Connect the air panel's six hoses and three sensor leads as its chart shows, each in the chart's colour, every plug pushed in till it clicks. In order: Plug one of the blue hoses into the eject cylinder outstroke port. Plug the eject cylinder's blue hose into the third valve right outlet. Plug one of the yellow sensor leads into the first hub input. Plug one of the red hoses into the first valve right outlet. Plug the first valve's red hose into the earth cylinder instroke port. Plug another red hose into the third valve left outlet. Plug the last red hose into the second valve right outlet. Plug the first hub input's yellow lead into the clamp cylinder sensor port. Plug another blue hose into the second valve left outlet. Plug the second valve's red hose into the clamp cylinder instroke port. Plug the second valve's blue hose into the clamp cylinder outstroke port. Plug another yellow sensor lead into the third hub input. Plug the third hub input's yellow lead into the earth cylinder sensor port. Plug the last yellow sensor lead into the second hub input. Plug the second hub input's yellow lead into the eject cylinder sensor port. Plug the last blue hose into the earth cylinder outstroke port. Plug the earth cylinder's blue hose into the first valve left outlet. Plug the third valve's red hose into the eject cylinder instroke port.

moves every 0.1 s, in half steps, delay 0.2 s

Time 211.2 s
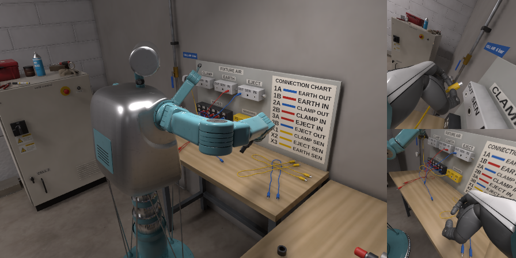C525 R542646499461590518543500590008t517530606i518563608m507544574e509587413 L491617684543549576588499452002t518466606i519442608m507456563e444644614

L507512497471522519500
L507512497473520518500
L507512497473520518500
L508512499473522518500
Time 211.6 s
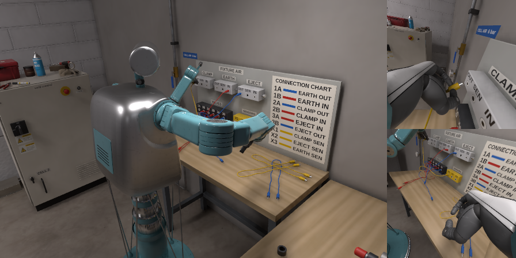C525 R542646499461590518543500590008t517530606i518563608m507544574e509587413 L493621682545568557579499439002t518466606i519442608m507455562e446640617

L508512499474520516500
L505510498480516513500
L504504498
L500500500496502502500
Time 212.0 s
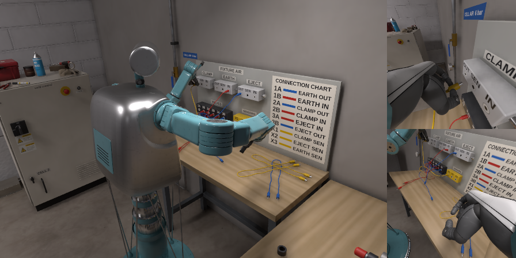C525 R542646499461590518543500590008t517530606i518563608m507544574e509587413 L494624681542583537570496428002t518466606i519442608m507455562e448635619

L500500500
hold
hold
L502502499495504504500
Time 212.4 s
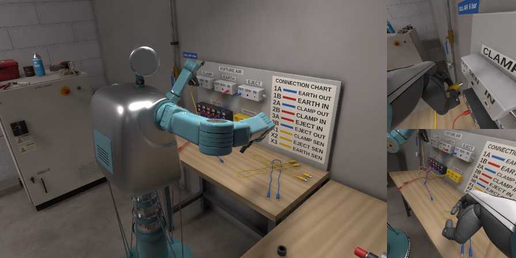C525 R542646499461590518543500590008t517530606i518563608m507544574e509587413 L494624680542585533568495427002t518466606i519442608m507455562e448634619

L504506500488508507500
L504506500488508507500
L502504499492508506500
hold
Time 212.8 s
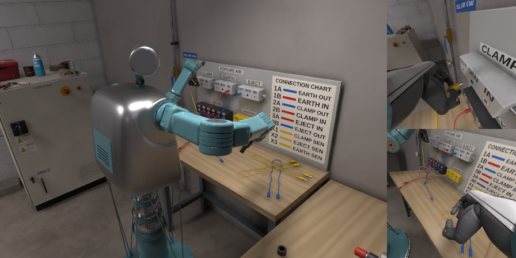C525 R542646499461590518543500590008t517530606i518563608m507544574e509587413 L495625680540587528566494425002t518466606i519442608m507455562e448632620

L500500500
hold
hold
hold
L505500507498498501500
